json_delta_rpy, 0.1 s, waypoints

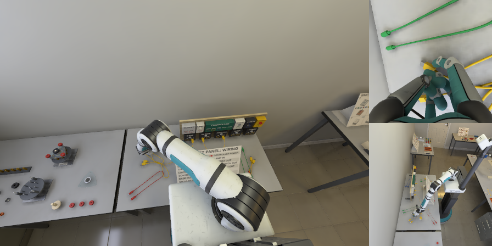R 584 350 818, 45 -11 -89, -56 74 -38, 25, tips 0 32 88, 19 -6 146, -1 -9 125, -12 16 147, 17 5 104. Base. Camera 16 180 1875, 59 -9 -80, -14 -99 0

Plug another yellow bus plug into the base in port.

{"arm": {"position": {"x": -0.1, "y": 0.0, "z": 0.0}, "rotation": {"roll": -0.4, "pitch": -0.8, "yaw": 0.2}, "grip": 0.18, "thumb": {"thumb_x": 0.0, "thumb_y": -3.5, "thumb_z": 11.7}, "index": {"index_x": -6.4, "index_y": 1.9, "index_z": -2.3}, "middle": {"middle_x": -10.5, "middle_y": -7.6, "middle_z": -17.2}, "ring": {"ring_x": 4.6, "ring_y": -6.0, "ring_z": -2.5}, "little": {"little_x": 2.8, "little_y": 2.0, "little_z": -10.0}}, "base": {"forward": -0.1, "left": 0.2, "turn_left": 0.0}}
